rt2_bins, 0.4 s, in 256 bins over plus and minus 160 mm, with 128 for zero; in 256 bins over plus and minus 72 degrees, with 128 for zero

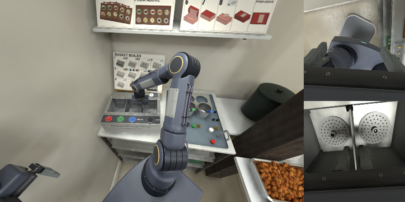R 423 -369 125, 0 0 -100, -75 -66 0, 18. L 251 157 381, 0 0 -100, 34 -94 0, 110. Base. Head -47 48. Camera 26 -58 765, 46 -49 -74, -73 -68 0

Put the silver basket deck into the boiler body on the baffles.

0 127 128 145 128 128 129 212 128 128 128 128 128 128 0 128 128 128 128 128
